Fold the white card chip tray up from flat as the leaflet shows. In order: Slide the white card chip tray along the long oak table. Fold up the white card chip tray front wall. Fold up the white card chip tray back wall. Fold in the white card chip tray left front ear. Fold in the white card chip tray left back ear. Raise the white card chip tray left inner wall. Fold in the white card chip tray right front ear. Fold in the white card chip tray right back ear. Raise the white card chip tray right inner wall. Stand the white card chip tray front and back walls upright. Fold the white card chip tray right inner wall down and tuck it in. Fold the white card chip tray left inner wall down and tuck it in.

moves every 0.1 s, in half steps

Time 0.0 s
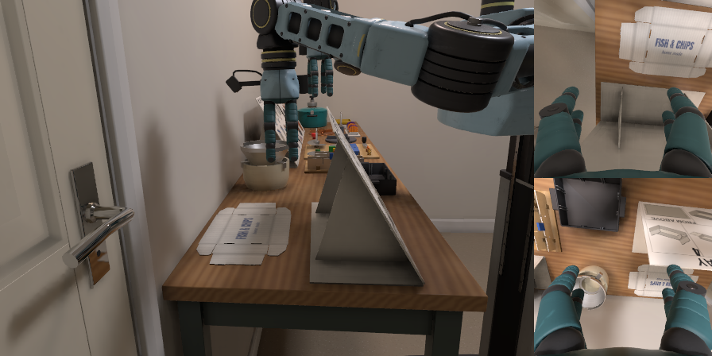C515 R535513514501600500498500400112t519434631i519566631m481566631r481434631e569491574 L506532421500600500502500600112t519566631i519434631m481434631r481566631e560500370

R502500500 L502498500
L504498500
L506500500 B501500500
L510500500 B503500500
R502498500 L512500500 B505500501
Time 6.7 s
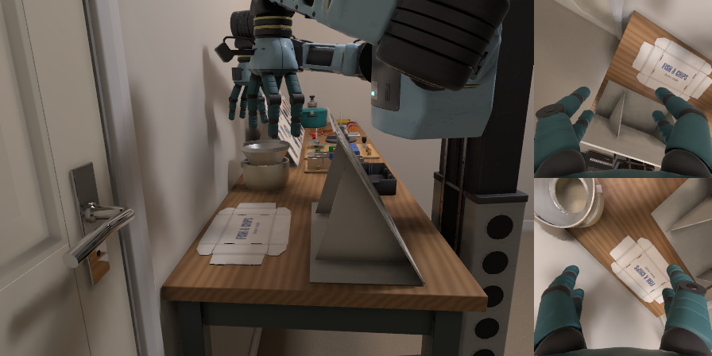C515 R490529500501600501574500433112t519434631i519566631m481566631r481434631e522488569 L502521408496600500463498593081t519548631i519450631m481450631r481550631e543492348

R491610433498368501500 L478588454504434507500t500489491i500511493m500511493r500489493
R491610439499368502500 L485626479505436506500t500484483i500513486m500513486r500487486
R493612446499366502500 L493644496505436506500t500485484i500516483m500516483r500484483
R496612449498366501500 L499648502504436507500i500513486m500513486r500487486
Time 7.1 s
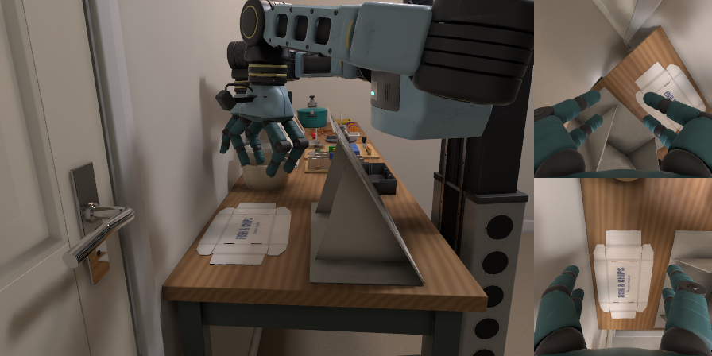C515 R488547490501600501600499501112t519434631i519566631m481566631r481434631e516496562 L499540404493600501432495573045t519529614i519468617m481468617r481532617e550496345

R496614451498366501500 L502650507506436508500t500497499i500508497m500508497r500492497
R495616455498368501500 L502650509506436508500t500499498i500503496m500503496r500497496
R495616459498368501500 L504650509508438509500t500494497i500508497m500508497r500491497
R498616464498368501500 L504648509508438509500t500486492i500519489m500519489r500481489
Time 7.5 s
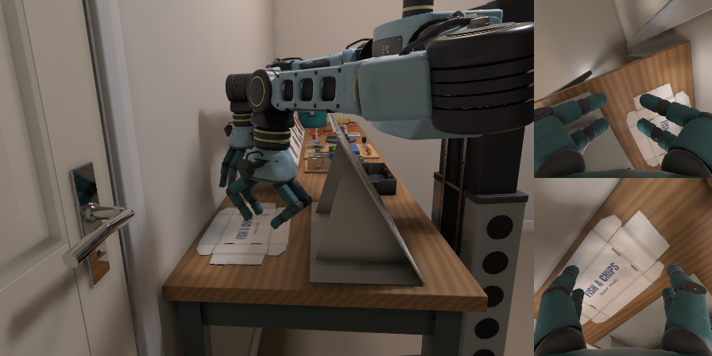C515 R487566482501600501573498568112t519434631i519566631m481566631r481434631e513504555 L498565404489599501411490544032t519524611i519476612m481476612r481524612e552503344

R500610471498368501500 L504638507510438507500t500498499i500502498m500502498r500498498
R504598478497372503500 L503622505510440507500t500504500i500495499m500495499r500505499
R504576487497404503500 L503592503508454507500t500508503i500489503m500489503r500511503
R504552493499440502500 L503564503505472506500t500505502
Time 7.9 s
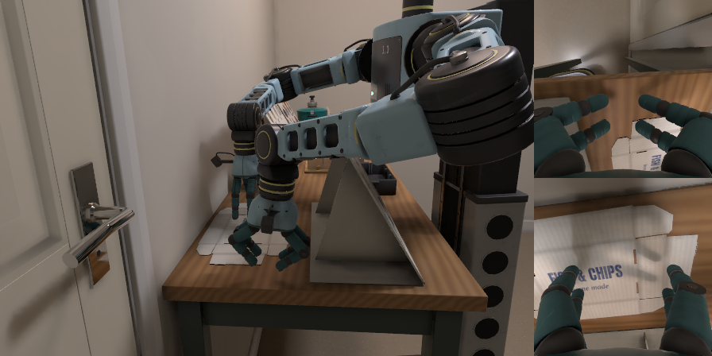C515 R487581478500600501517499599112t519434631i519566631m481566631r481434631e512510550 L498584404486599502402486514034t519525610i519475610m481475610r481524610e552509345

R505530497499472502500 L503536503
hold
hold
R502500501 L501500502500500500500
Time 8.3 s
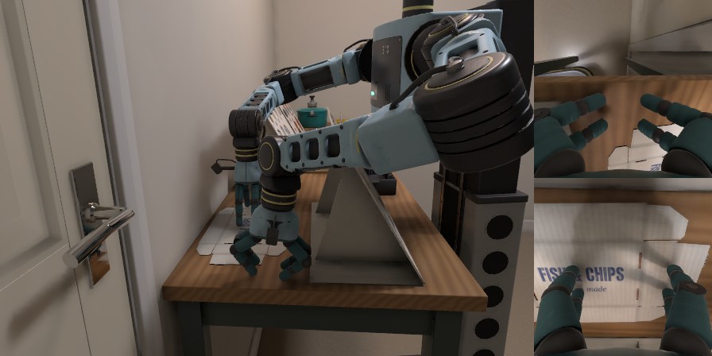C515 R488583478500600501509499600112t519434631i519566631m481566631r481434631e512511549 L498587404485599502402485510037t519527611i519473611m481473611r481527611e552511346

hold
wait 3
R503498503 L503498503
hold
hold
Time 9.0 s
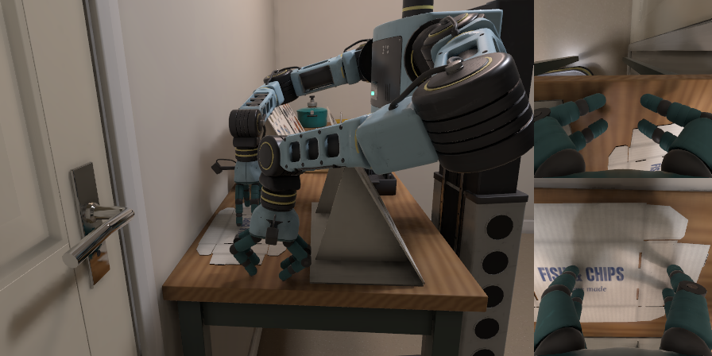C515 R488583478500600500509500600112t519434631i519566631m481566631r481434631e512511549 L498587405485599502402485510037t519527611i519473611m481473611r481527611e552511346

hold
hold
R502504499
R502510499
R502514499
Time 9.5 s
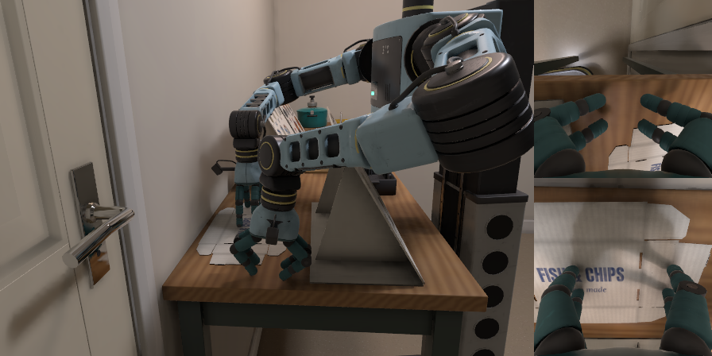C515 R488584478500600501509500600112t519434631i519566631m481566631r481434631e512512549 L498587405485599502402485510037t519527611i519473611m481473611r481527611e552511346

R502516501
R504518501
R502518499
R500520487
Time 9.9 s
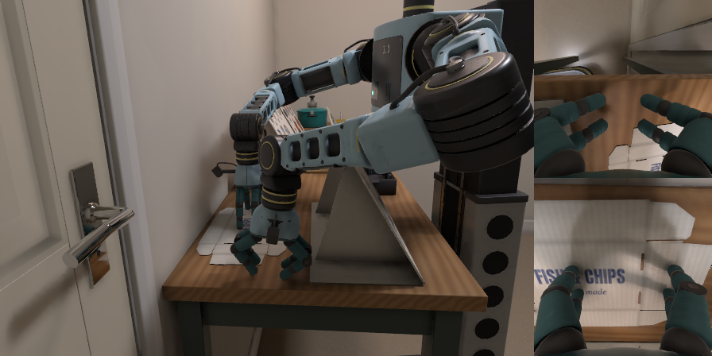C515 R488586478499600500509500600112t519434631i519567631m481567631r481434631e512512548 L499587405485599502402485510037t519527611i519473611m481473611r481527611e552511346

R497522474
R494520457
R492520441i500497501m500497501 L498500499
R489520432i500495502m500495502
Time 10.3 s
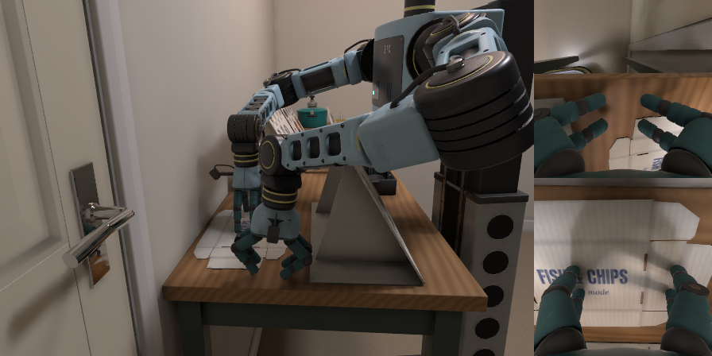C515 R487586471499600499510501600112t519435631i519570629m481570629r481435631e511513543 L499587405485599502402485510037t519527611i519473611m481473611r481527611e552511346

R488520426t500498499r500498499
R488520419i500493503m500493503r500497499
R489520416
R488520413t500497499i500492503m500492503
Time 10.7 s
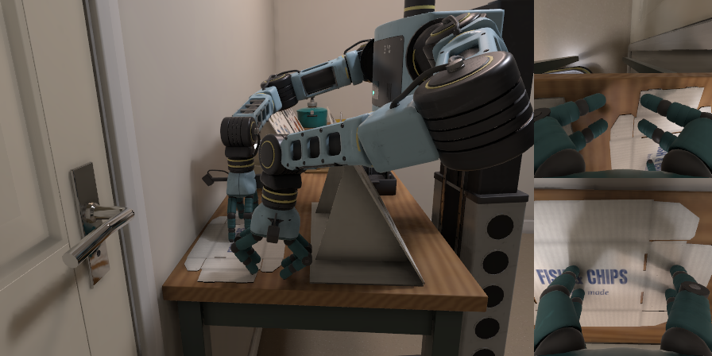C515 R484586459500600499510501600112t519435631i519569630m481569630r481435631e509514531 L499587405485599502402485510037t519527611i519473611m481473611r481527611e552511346

R488520413i500492504m500492504
R487520415i500491504m500491504
R489520418t500498500i500491504m500491504r500497500
R490522422i500490504m500490504
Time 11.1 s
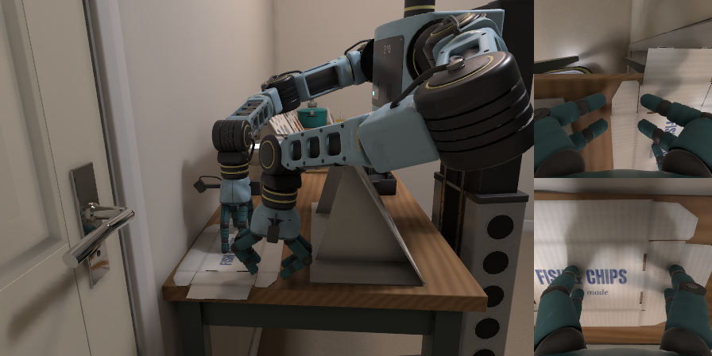C515 R482586446500600500509500600112t519434631i519568631m481568631r481434631e510515517 L499587405485599502402485510037t519527611i519473611m481473611r481527611e552511346

R490522428m500490503
R492522435i500490503r500498499
R493522446m500490503
R497522466i500490503
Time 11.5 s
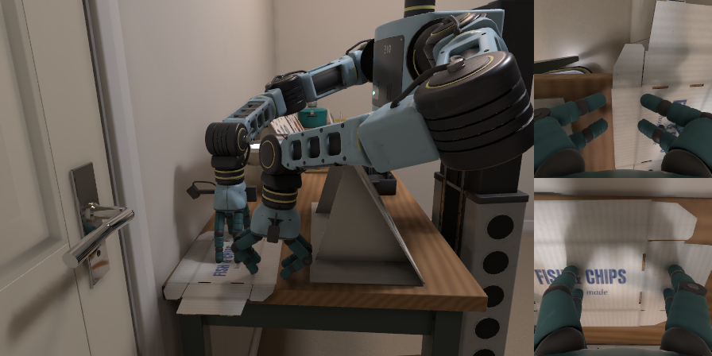C515 R480586437500600500509500600112t519433631i519567631m481567631r481433631e512515505 L499587405485599502402485510037t519527611i519473611m481473611r481527611e552511346

R500520487i500490503
R502520499
Rt500501500r500499500
Ri500490503m500490503
Rr500501500
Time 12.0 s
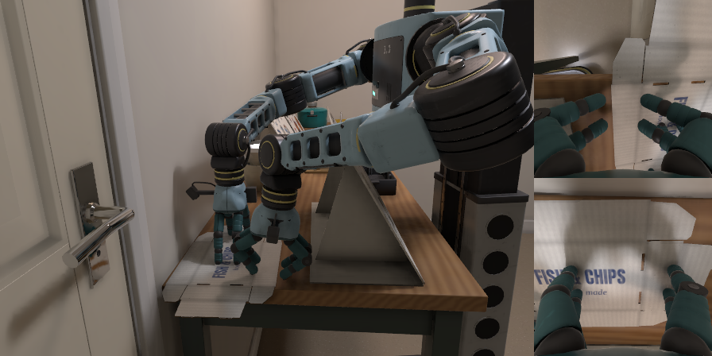C515 R480586436499600500509500600112t519432631i519566631m481566631r481432631e513515504 L499587405485599502402485510037t519527611i519473611m481473611r481527611e552511346

hold
Rt500502501i500490504r500502500
Rt500503501m500490504 L501498498501500504500
Ri500490504r500502501 L502496494501500511500
Rt500503501m500490504r500502501 L502500494500500513500
R502522499r500503502 L499510496501500511500
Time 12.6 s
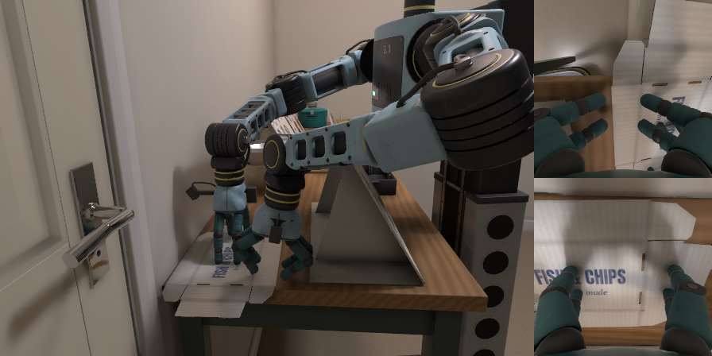C515 R480586436499600501509499600112t519433630i519567631m481567631r481432630e513515503 L499586405482598502402481510037t519527611i519473611m481473611r481527611e554510345

Rt500503502 L496516499
Rt500504502 L494520498
L489516501
R502522501m500489504r500504502 L483508501
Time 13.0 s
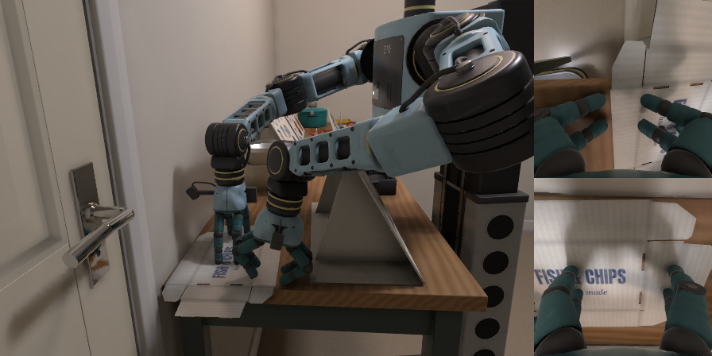C515 R480586436499600500509500600112t519433631i519567631m481567631r481433631e513515503 L498589404478598502403478510037t519527611i519473611m481473611r481527611e554511345

Ri500489504 L477504501
L472504502
Rt500504501r500504501 L477502501
L483500501
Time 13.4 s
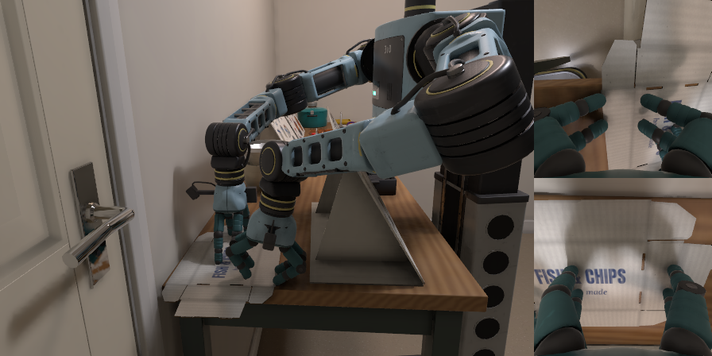C515 R480586436499600500509500600112t519433631i519566631m481567631r481433631e513515503 L495589405479598502403478510038t519527611i519473611m481473611r481527611e552512346

Rr500505501 L487498500
Rt500504502 L489494501
Ri500488503m500488503r500505502 L492488500
Rt499505502 L492480500
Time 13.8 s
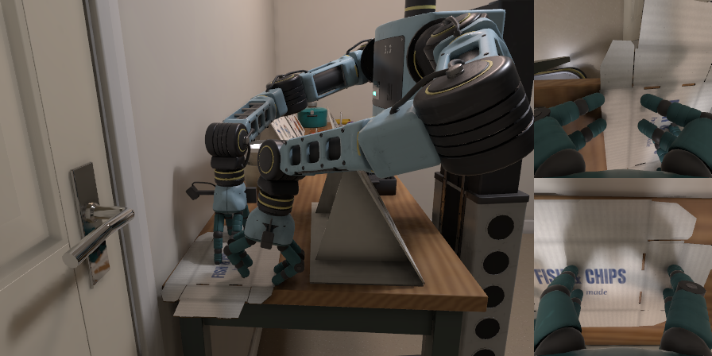C515 R480586436499600501510499600112t519433631i519567631m481567631r481433630e513515503 L495588405478598502403478510039t519527611i519472613m481471613r481527611e552512346

L487474500i500502498m500502498
Rr500506503 L484470499
L477470500m500503498
Rm500488504 L473472500m500502498
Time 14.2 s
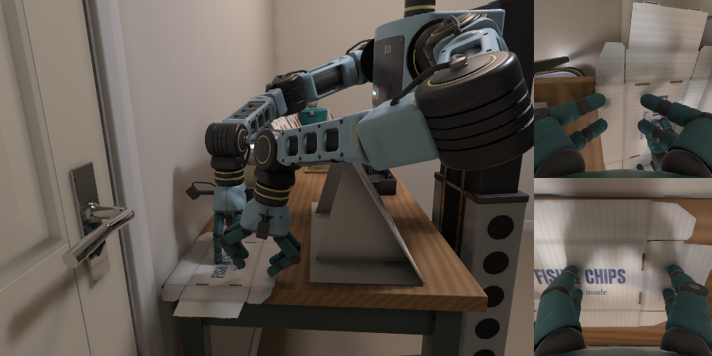C515 R480586436499600500510500599112t519433631i519566631m481566631r481433631e513515504 L492583404478597502403478510037t519527611i519473611m481473611r481527611e551511346

Rt500506502 L472478502m500501500
L472484502m500499500e481494507
Ri500488504r500507502 L491490504
Rm500488505r500507503 L525490501
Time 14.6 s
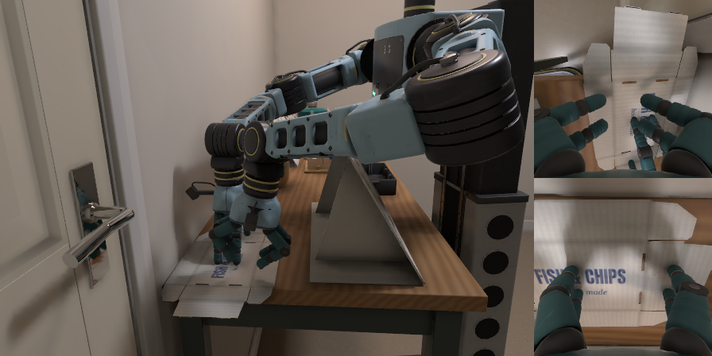C515 R480586436499600500510500599112t519433631i519566631m481566631r481433631e513515504 L489581405478598502403478510037t519527611i519474611m481474611r481527611e549510347

Rr500507503 L551500498
Rr500507503 L558522494
Ri500488505r500508503 L545542496
L525552499
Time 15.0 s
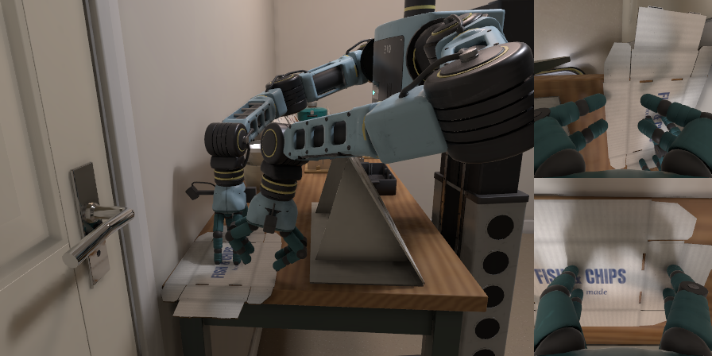C515 R480586436499600500510500599112t519434631i519566631m481567631r481433631e513515503 L496582404477597502403477510037t519527611i519474611m481473611r481527611e554509345

L504548501499500496500
Rt499506503m500487504 L483532501500500494500
L472514504
L467498507500500500500
